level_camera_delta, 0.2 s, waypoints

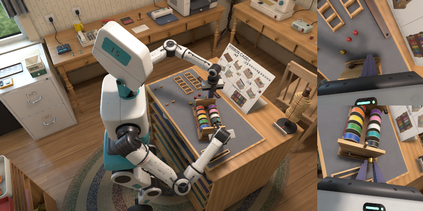R 297 1145 747, 19 84 51, 97 -25 6, 21. L 275 1142 1041, 0 100 1, 100 0 7, 0. Base. Camera 1212, -4 75 66, 100 6 0

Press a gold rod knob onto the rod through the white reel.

R500500505500500500479 L500500498500500500501 B500500500
